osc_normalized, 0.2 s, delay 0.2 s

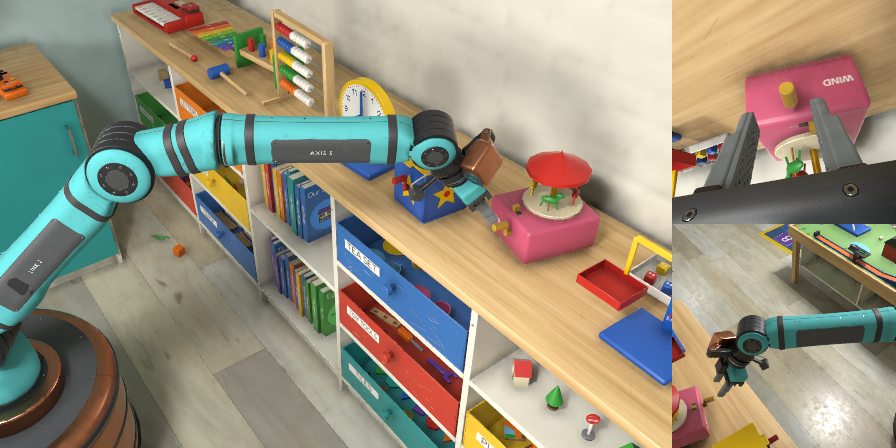R 1118 240 123, 48 26 -84, -48 88 0, 43. Camera 1047 -869 917, -16 78 -60, 98 18 -3

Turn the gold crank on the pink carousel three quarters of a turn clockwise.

[0.074, 0.045, -0.125, 0.014, -0.010, -0.007, 0.49]
